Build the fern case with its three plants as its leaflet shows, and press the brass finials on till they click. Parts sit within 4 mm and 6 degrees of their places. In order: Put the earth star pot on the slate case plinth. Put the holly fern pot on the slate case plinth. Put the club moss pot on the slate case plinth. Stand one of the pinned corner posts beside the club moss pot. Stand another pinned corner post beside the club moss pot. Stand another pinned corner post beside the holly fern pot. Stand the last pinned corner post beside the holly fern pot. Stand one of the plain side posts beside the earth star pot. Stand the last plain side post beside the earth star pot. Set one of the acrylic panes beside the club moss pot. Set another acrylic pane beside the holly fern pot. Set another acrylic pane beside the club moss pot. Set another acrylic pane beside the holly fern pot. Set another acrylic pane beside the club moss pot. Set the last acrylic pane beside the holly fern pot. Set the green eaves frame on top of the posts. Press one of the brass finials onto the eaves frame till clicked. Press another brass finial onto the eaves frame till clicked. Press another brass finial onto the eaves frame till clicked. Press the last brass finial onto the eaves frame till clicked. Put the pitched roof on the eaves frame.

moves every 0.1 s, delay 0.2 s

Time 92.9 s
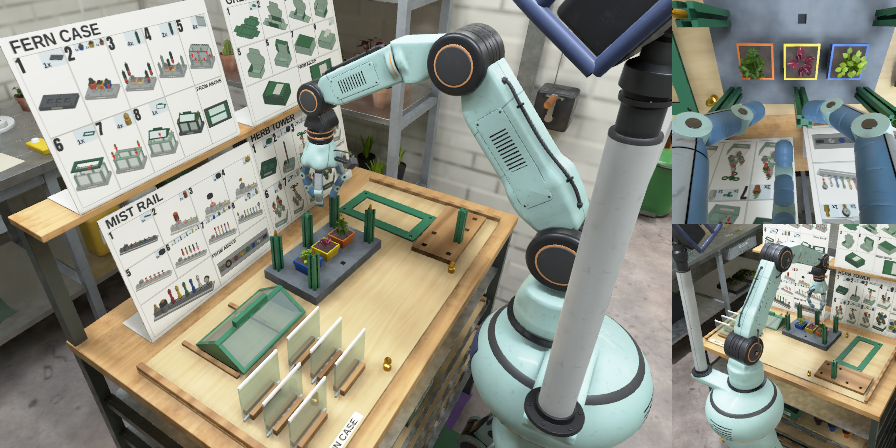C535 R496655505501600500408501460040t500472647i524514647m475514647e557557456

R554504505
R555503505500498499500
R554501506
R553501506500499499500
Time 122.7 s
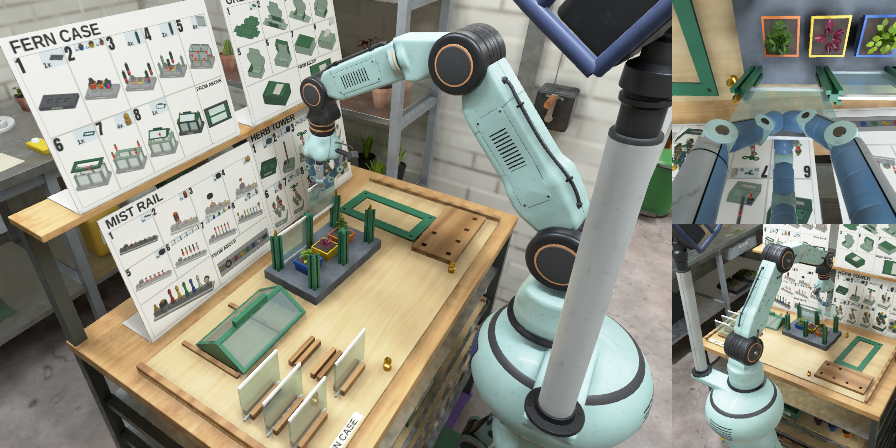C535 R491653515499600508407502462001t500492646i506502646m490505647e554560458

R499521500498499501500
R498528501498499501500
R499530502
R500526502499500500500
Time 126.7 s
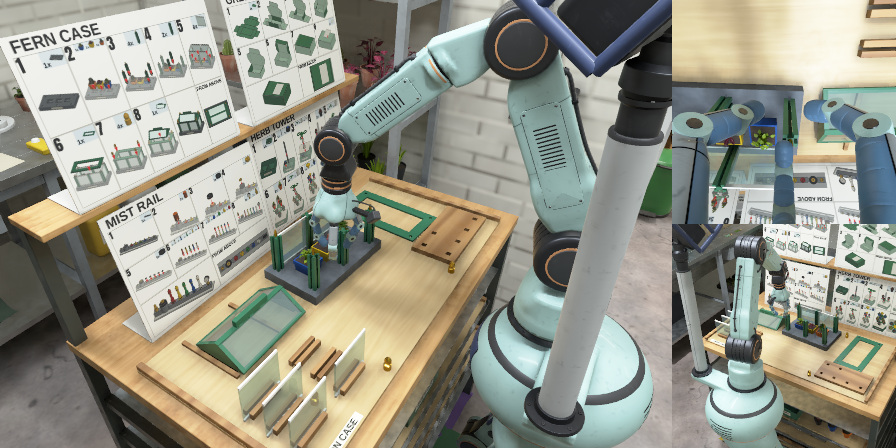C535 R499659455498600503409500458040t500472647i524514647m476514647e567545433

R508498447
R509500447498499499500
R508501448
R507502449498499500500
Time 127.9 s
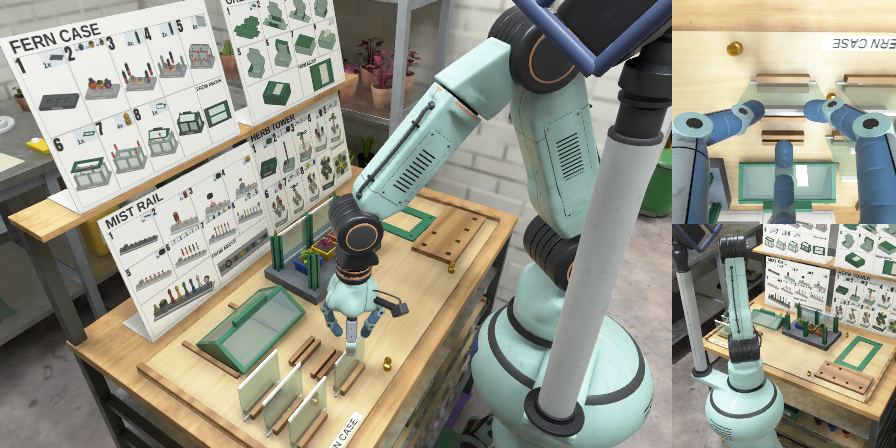C535 R507670403500600500411500455040t500472647i524514647m476514647e565545417

hold
R500501500
R500507501
R501514501t500506500i495497500m504497500
R501516501501501499500
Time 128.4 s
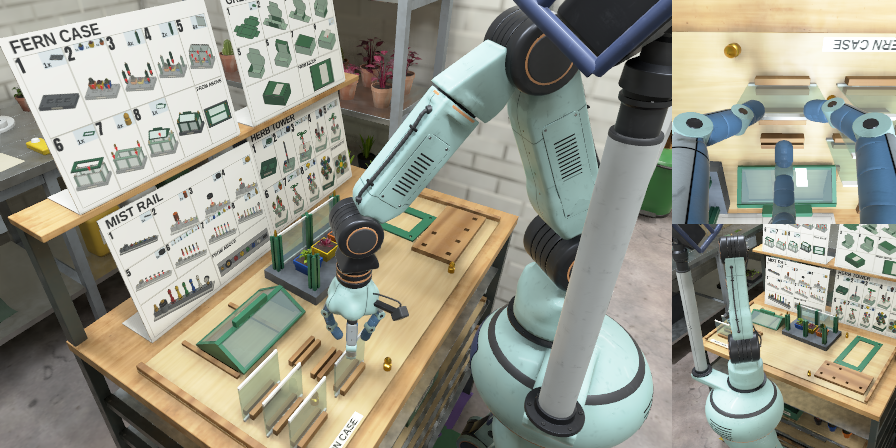C535 R507672403499600499411499455040t500472647i524514647m476514647e564545417

R501513501t500506500i495497500m505497500
R502508501t500506500i495497500m505498500
Rt500506500i495497500m505498500
Rt500506500i495497500m505497500
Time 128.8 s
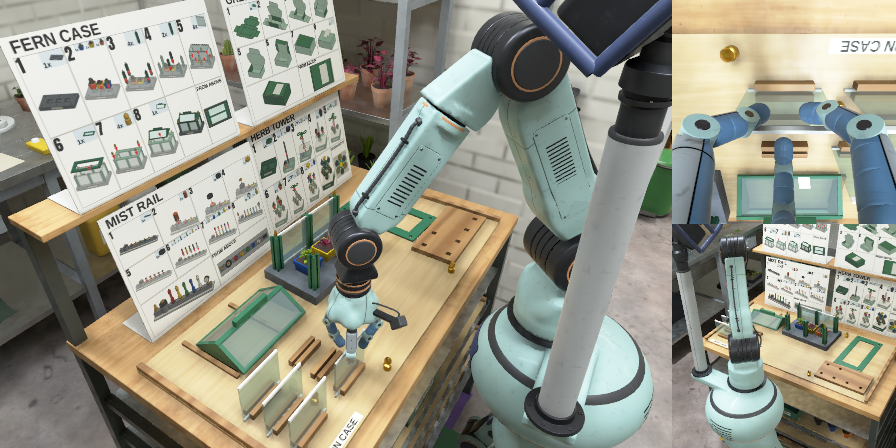C535 R507677404500600500410500455029t500478647i520511647m480511647e560547416

Rt500506500i495497500m505497500
Rt500506500i495497500m505497500
Rt500506500i495497500m505497500
Rt500506500i495497500m505497500
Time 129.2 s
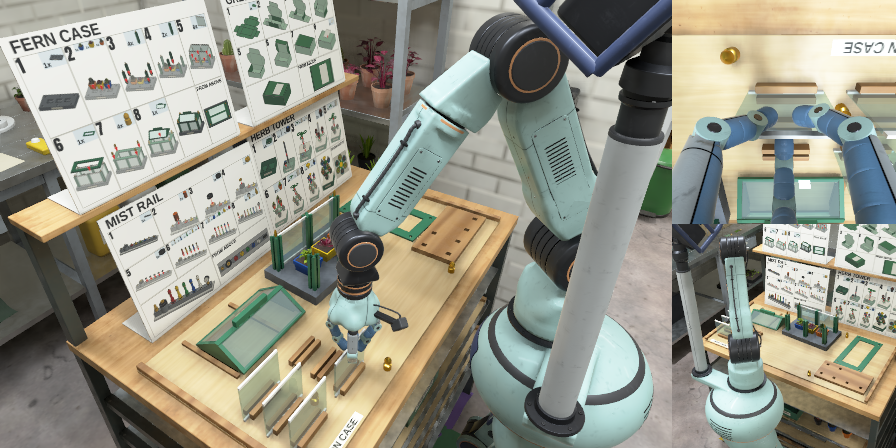C535 R507678404500600500410500455014t500487647i513508647m486508647e560547416

Rt500506499i495497499m505497499
Rt500501499i494497499m501499499
Rt500503498i498499499m504497498
Rt500507496i494497496m509494495
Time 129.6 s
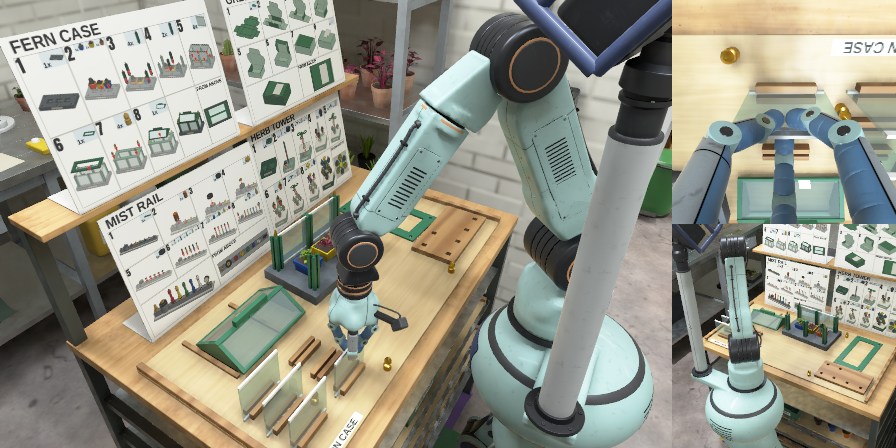C535 R507678404500600500410500455005t500492648i509505647m489507648e560547416

Rt500511495i490495494m513492493
R500499500t500512494i488494492m515491491
R499491500
R499482502t500510495i488493493m514490491
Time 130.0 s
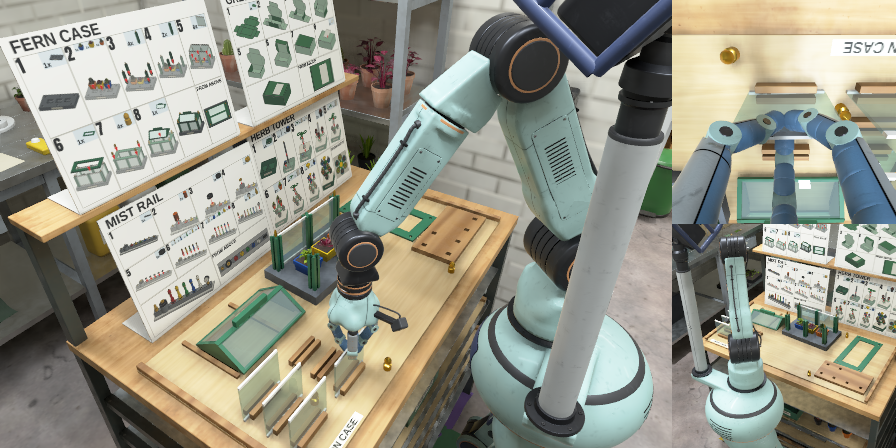C535 R507678404500600500410500455002t500493647i507504646m490507647e560547416

R499478510
R499477521499500501500
R496477533498501501500
R495478541
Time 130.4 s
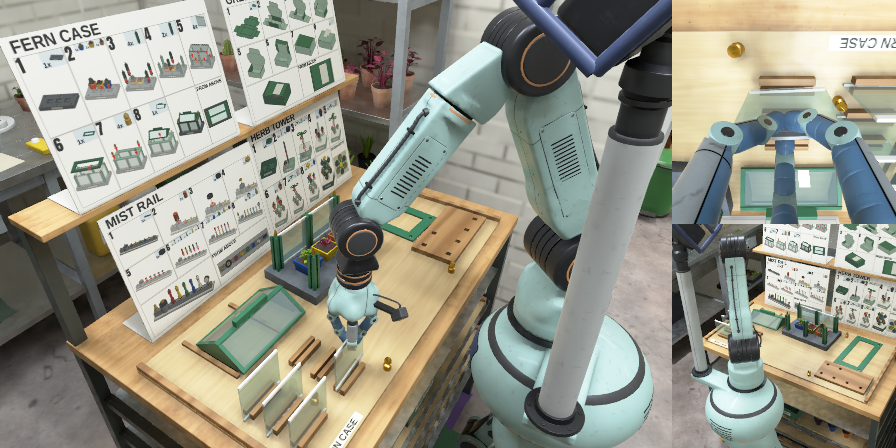C535 R507672405500600500411500455001t500493647i507503646m490507647e564545418

R493479544499501501500
R493479546499501501500
R494479546499501501500
R494479545
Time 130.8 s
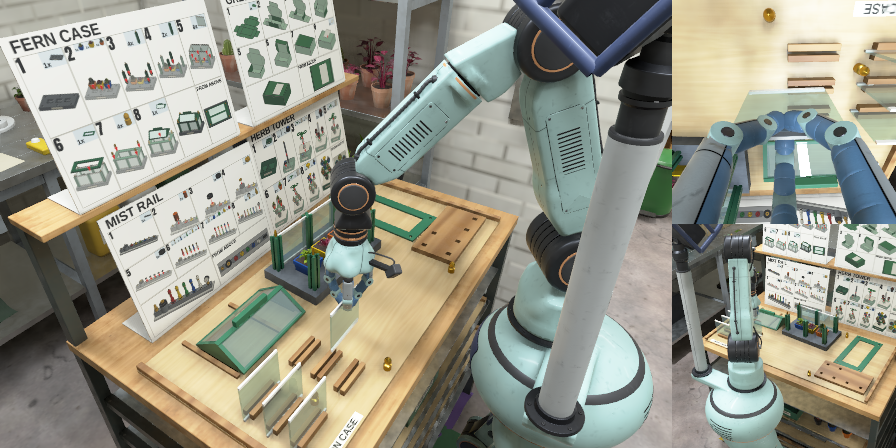C535 R505662422498600497410497457001t500493647i506503646m490506647e572542424

R494479545500501501500
R494480546499502501500
R494479546
R494478546499501501500
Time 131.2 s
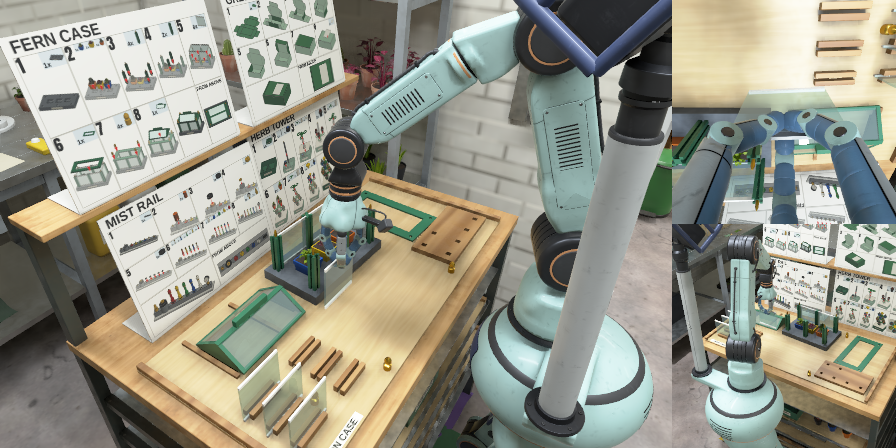C535 R502651444496600495409494458001t500493647i506503646m490506647e574542430

R493479544499501501500
R493481544499501501500
R494483540
R495486535500501500500
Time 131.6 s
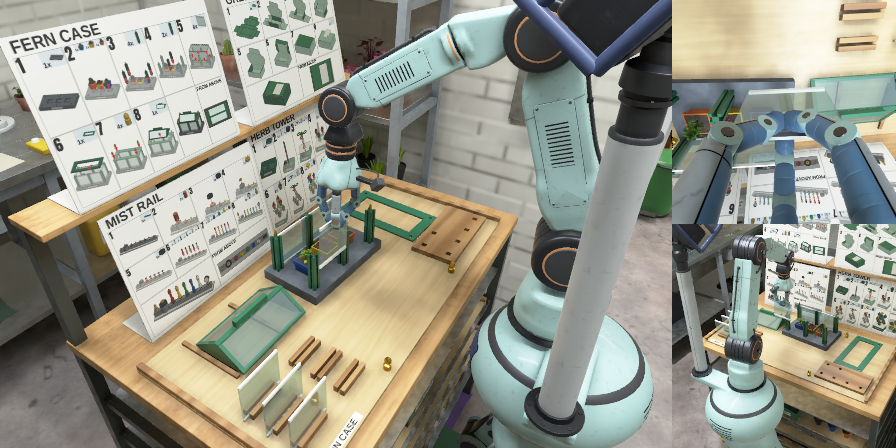C535 R499642464495600492409492460001t500493647i506503646m490506647e572543436

R497497522500501500500t500511494
R499507511
R500508503
hold
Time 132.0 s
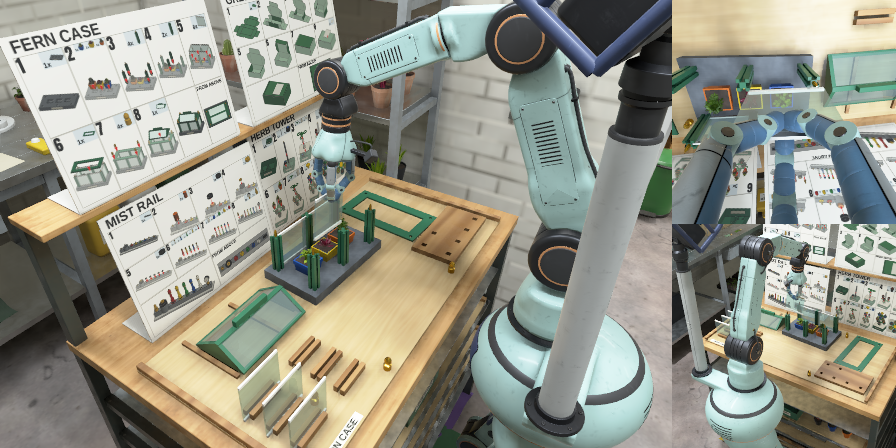C535 R497638476495599491408491461001t500494647i506503646m490506647e570545440

hold
hold
R501505501500502501500
R502509501500503502500
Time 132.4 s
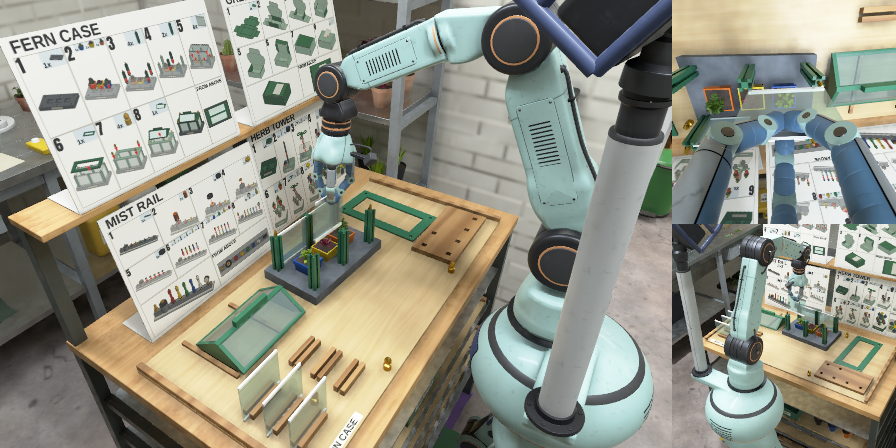C535 R497640477494599491408491461001t500494647i506503646m490506647e569545440

R503510500500503502500
R502508500500503502500
R501508500
R501509499
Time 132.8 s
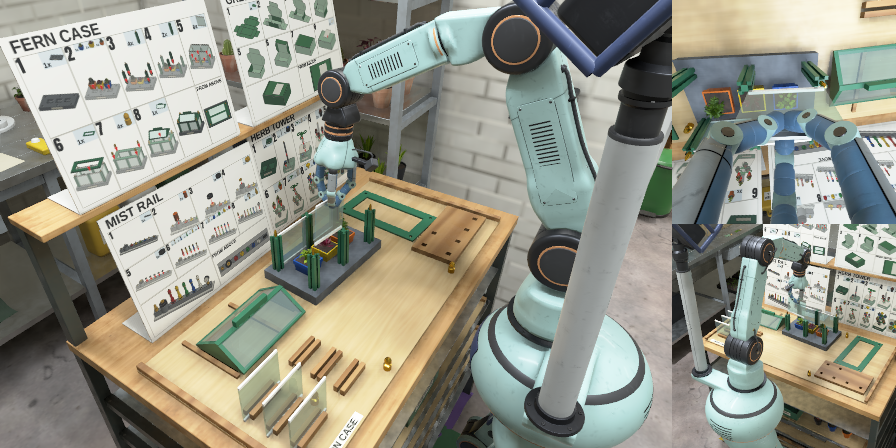C535 R498644477492599492407489465001t500494647i506503646m490506647e570545440

R501507500
R501505502
R500507501501500499500
R498511498502500498500
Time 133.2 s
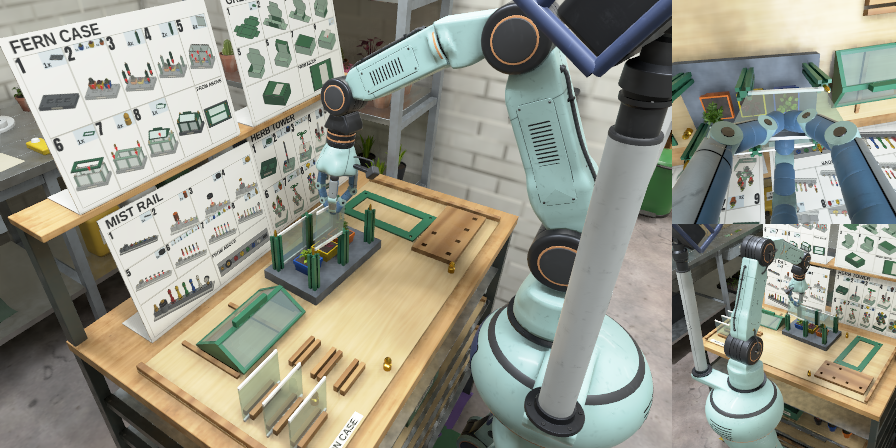C535 R498647477491599492407489466001t500494647i506503646m490506647e569546441

R496515495504500497500
R495516494505500497500
R497510496
hold
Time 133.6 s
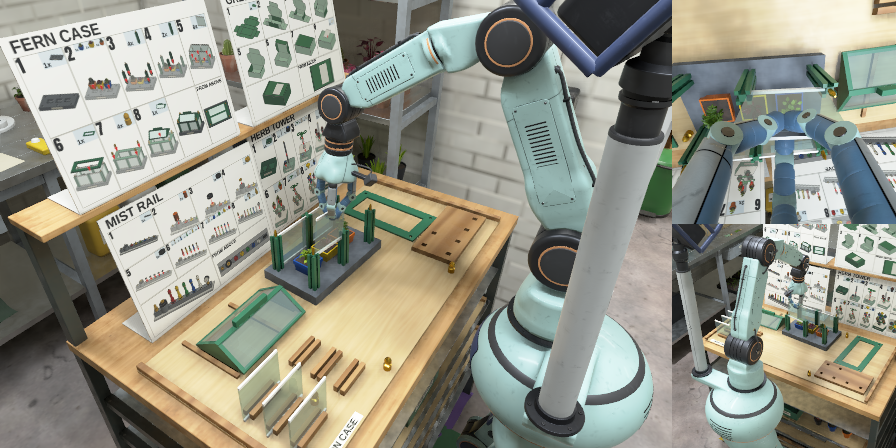C535 R497651477494600495406492465001t500494647i506503646m490506647e567547441

hold
hold
hold
R500508500
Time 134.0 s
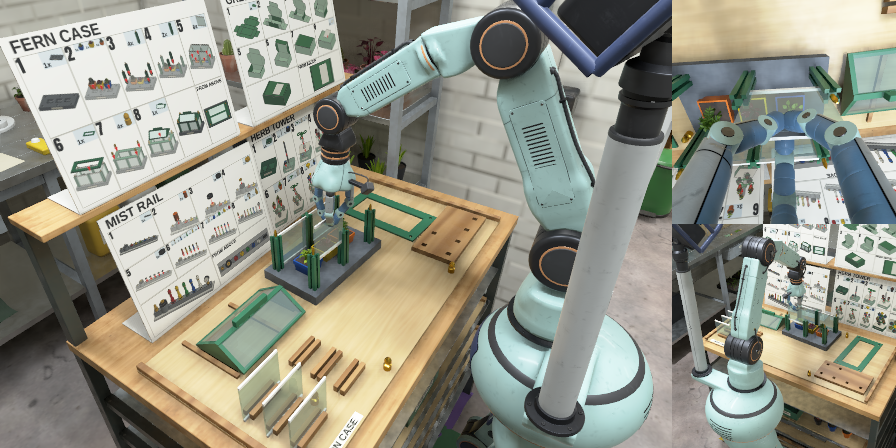C535 R497654476495600497406494465001t500494647i506503646m490506647e565547441

R500517500501500499500
R500525500
R501529499501501499500
R501527499
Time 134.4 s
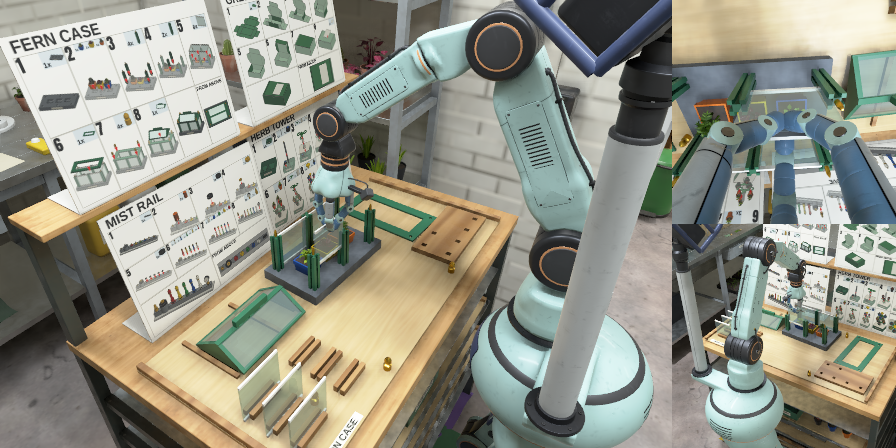C535 R497660476496600498406496465001t500494647i506503646m490506647e562549442

R501521500
R501516500
R500511501
R500506500
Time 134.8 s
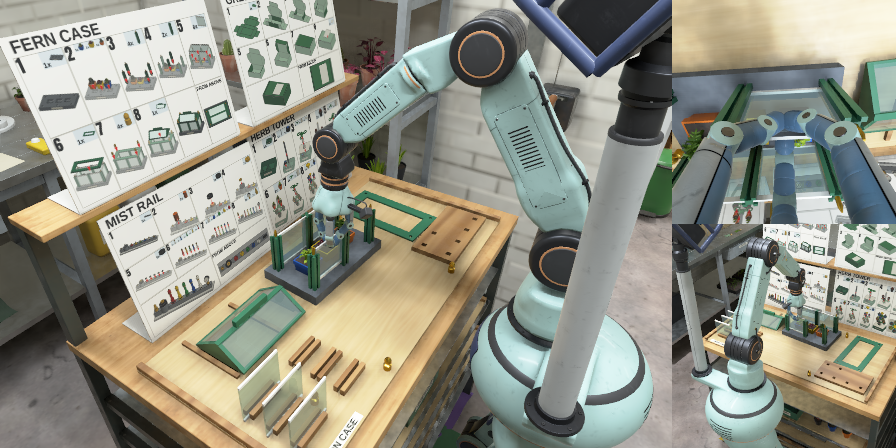C535 R497670476497600499406496466001t500494647i506503646m490506647e559551444

R500502500
hold
hold
Rt500505497i494497496m507495496
Rt500499500i500499500m500499500
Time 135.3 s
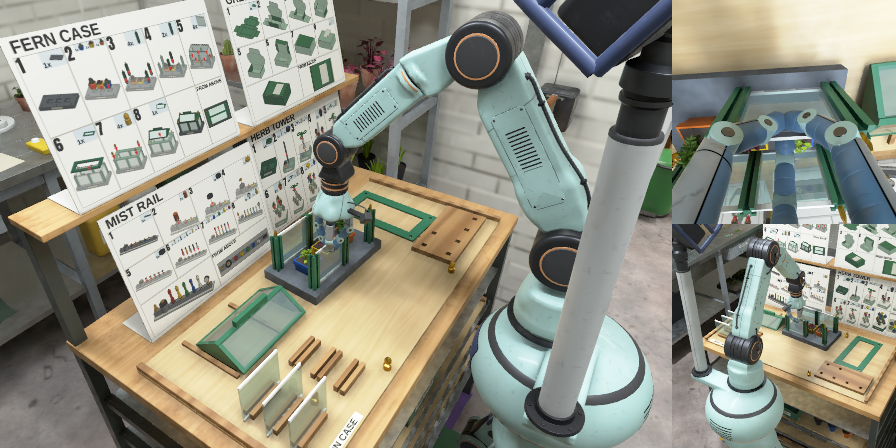C535 R497672476496600499406496466001t500494646i507503646m490507647e557552445

Rt500498500i502501500m498501500
Rt500496500i503502500m497502500
Rt500489500i508505500m492504499
Rt500485500i511507500m487506499
Rt500489500m493503499
hold
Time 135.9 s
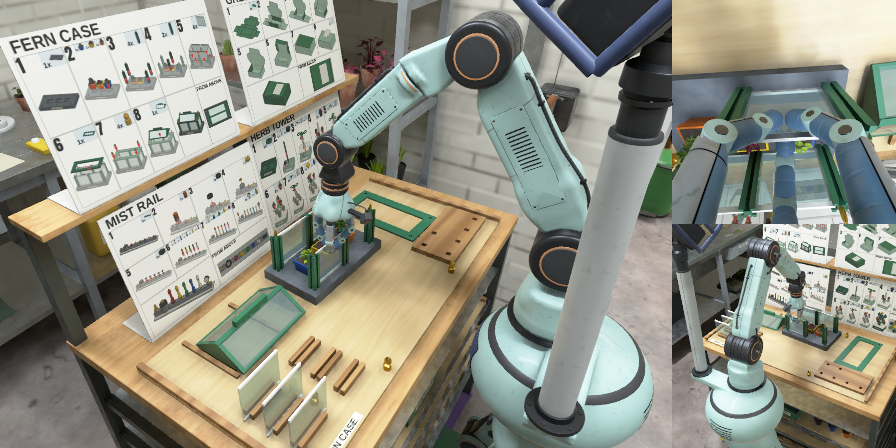C535 R497672476496600499406496466011t500488647i510505646m486509647e557553445

Rm501499500
hold
hold
hold
R499490501
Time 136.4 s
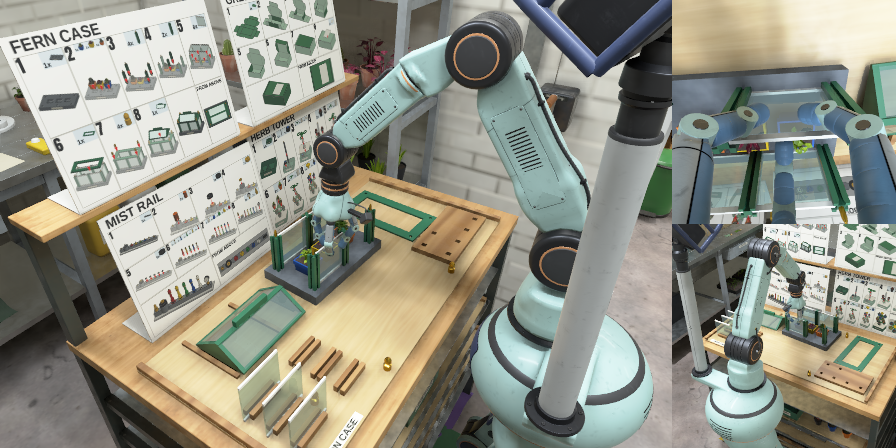C535 R497672476496600499406496466030t500477647i519511646m480512646e557553445

R498479501
R498468497
R497464490t500495500i505503500m496502500
R491469476500499499500
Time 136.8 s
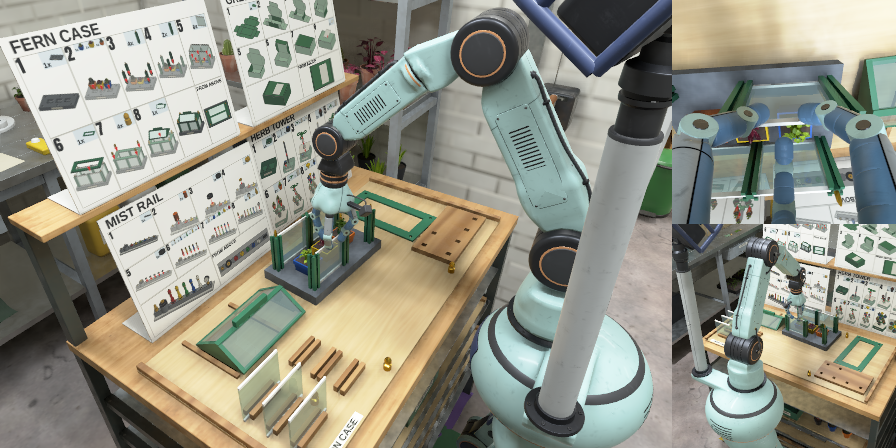C535 R497666476496600499406496466030t500477647i519511646m480512646e559551444

R484480462
R480493454500498499500
R479504452500497499500m499501500
R480508450
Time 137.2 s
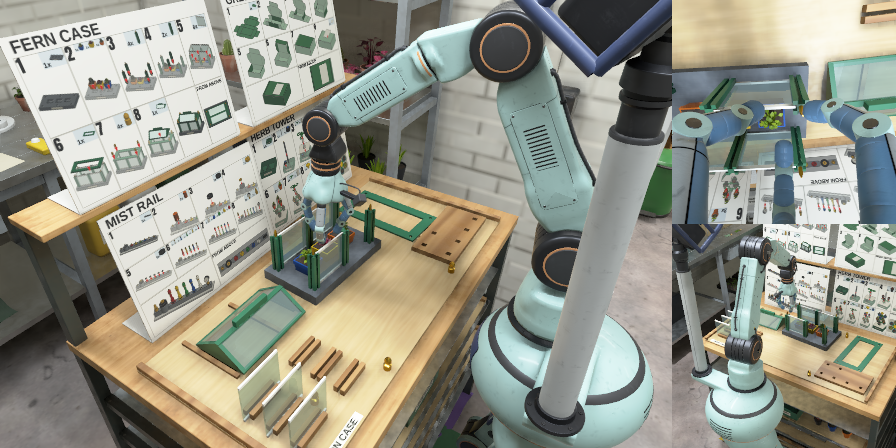C535 R491654461497600500407497464039t500472647i524514646m476513646e563547436

R480507448500498500500
R479507449500498500500
R478507451499498500500
R480506451499498500500
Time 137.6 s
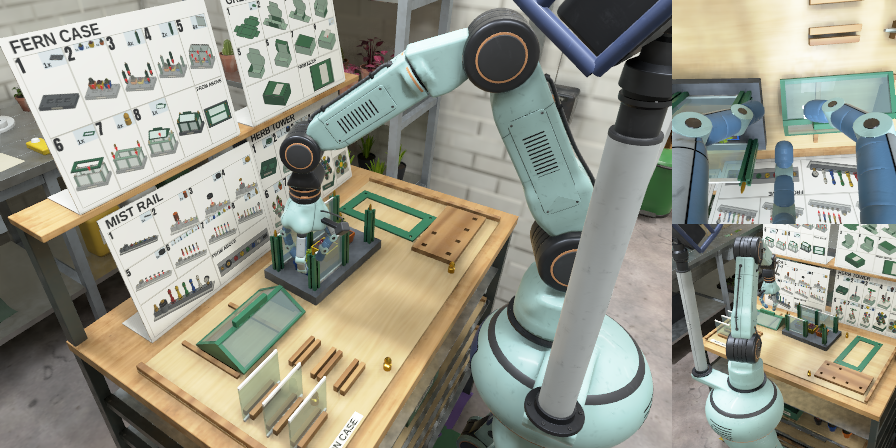C535 R482657439498600501408499461040t500472647i524514646m476514646e556550429

R483505451500498500500
R484506450500498500500
R483506449499498500500
R483508449499498499500
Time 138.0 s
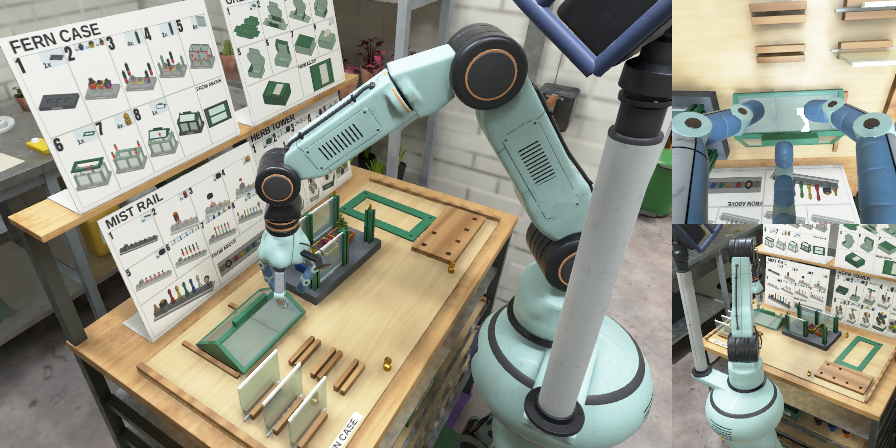C535 R475659420499600501409499459040t500472647i524514646m476514646e551552423

R483510450499498499500
R484513455500498500500
R488517464
R493519480499499500500
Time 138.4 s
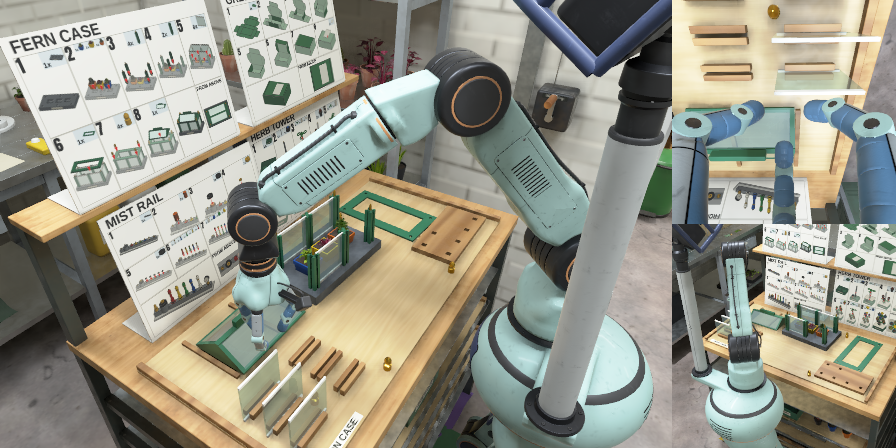C535 R467664396501600501410501456040t500472647i524514646m476514646e541560411

R498519495
R500511502
R500503501
hold
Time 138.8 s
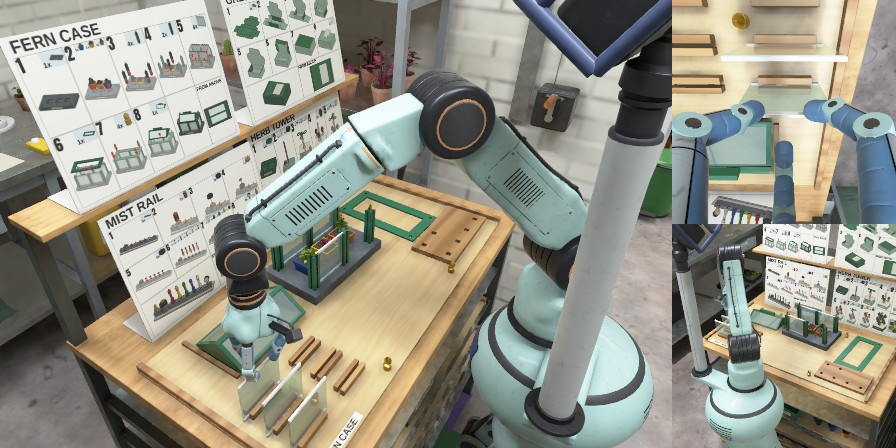C535 R465671391501600500411501455040t500472647i524514646m476514646e537564409

hold
R501507500500500501500
R501514500t500505500i496498500m504498500
R501516500
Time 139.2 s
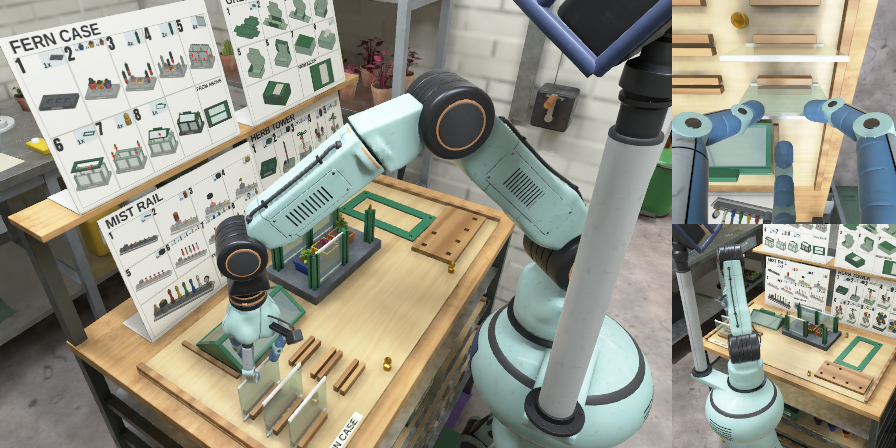C535 R465672391500600500411500455040t500472647i524514646m476514646e537564409

R500513500t500505500i496498500m504498500
R500507500t500505500i496498500m504498500
Rt500505500i496498500m504498500
Rt500505500i496498500m504497500
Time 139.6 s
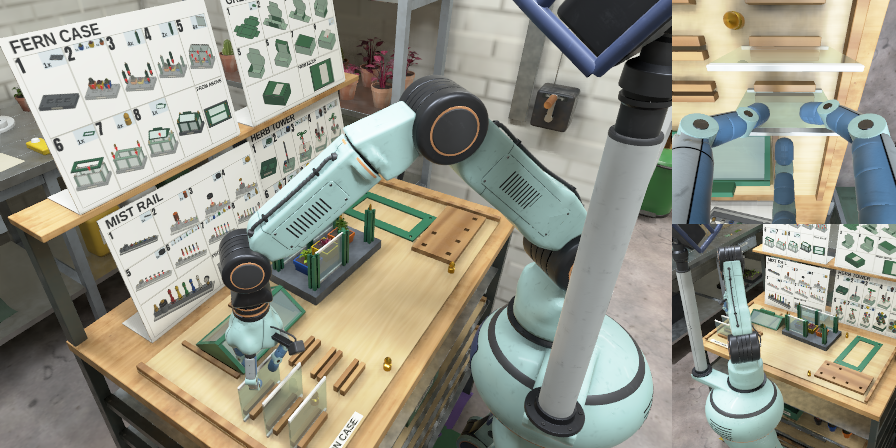C535 R466678391500600500411500455030t500478647i521512646m480512646e535566408

Rt500505500i496498500m504497500
Rt500505500i496498500m504497500
Rt500505500i496497500m504498500
Rt500505500i496497500m504498500
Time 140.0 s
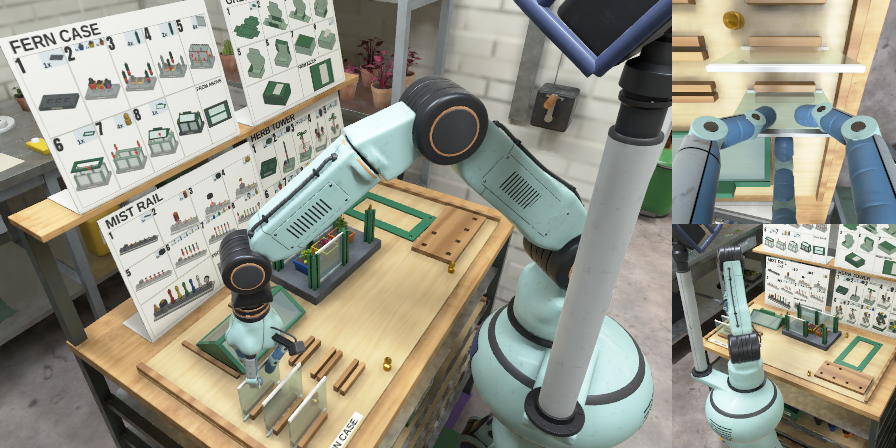C535 R466678391500600500411500455019t500484647i516509647m484509647e535566408

Rt500505500i496497500m504498500
Rt500505500i496498500m504497500
Rt500505500i495498500m505497500
Rt500500499i495498500m500500499
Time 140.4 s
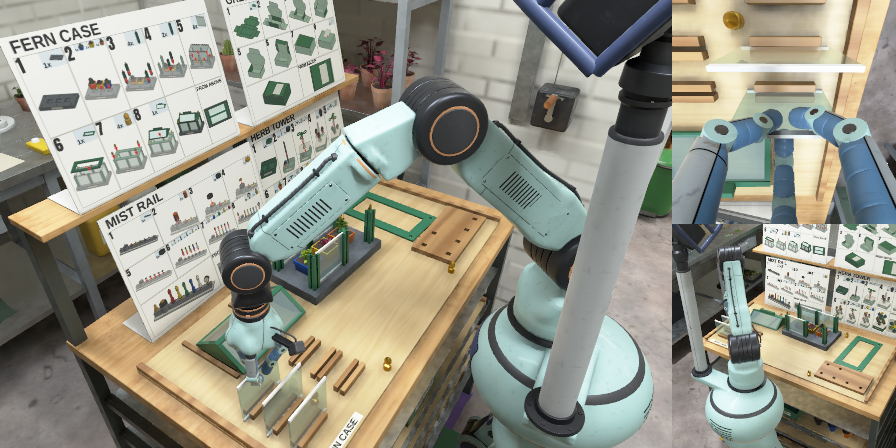C535 R466678391500600500411500455008t500490647i511506647m488507647e535566408

Ri495497500
R500499500t500503499i498499499m503498499
R500491500t500507498i495497496m509495497
R502482502t500510496i491495493m513492494
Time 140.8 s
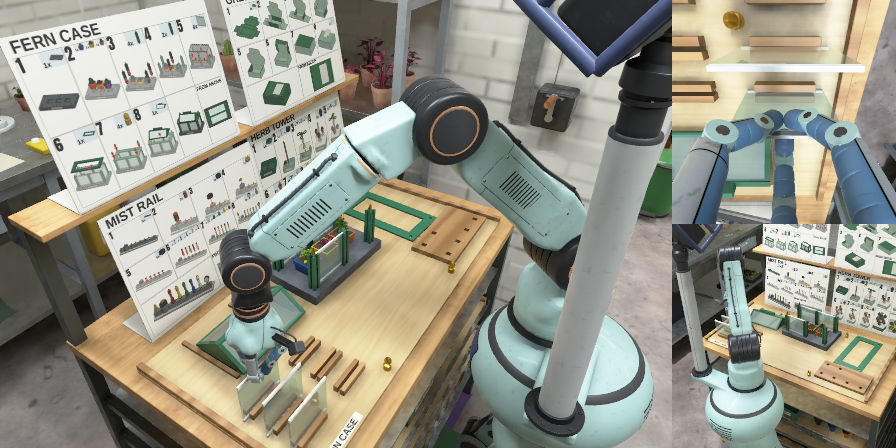C535 R466678391500600500411500455005t500491647i507504647m488507647e535566408

R507478513t500511494i488493492m515491491
R512479525
R517481536501501499500
R519483542
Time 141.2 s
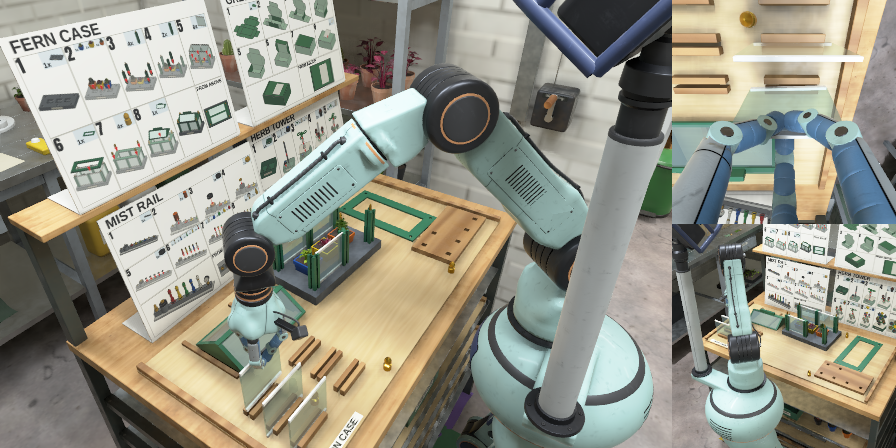C535 R467670394500600500411500455001t500494646i507504646m490506647e539563410

R520484545501501499500
R521484545501501498500
R521483546502501498500
R520483547
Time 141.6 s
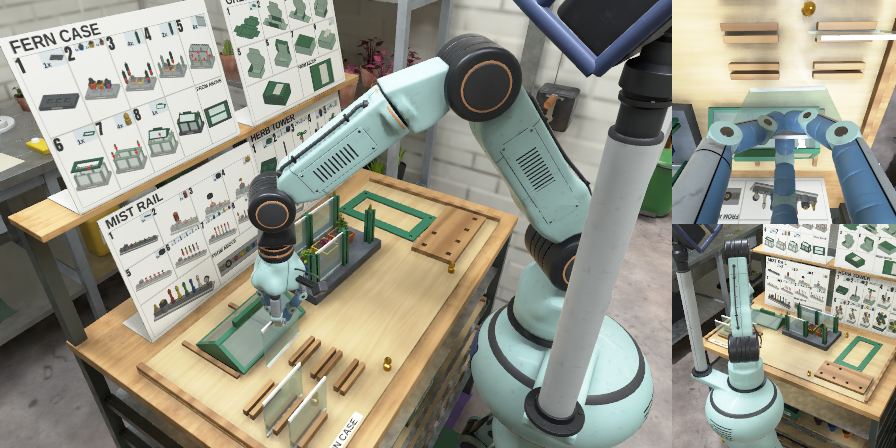C535 R476663413500600501410501456001t500494646i507504646m490506647e547555418

R521485546502501499500
R522486545
R522486545502501498500
R521487544
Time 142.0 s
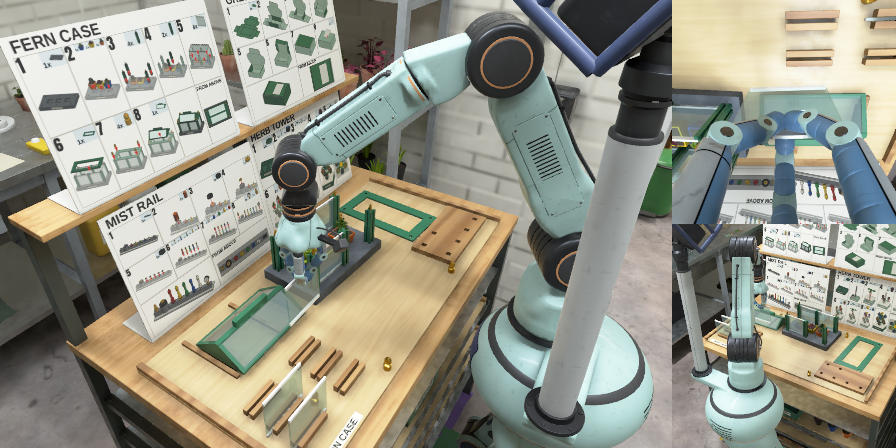C535 R485656433502600503409503458001t500494646i507504646m490506647e557549425

R519486545
R520486546502501499500
R521485547
R520484546502501498500
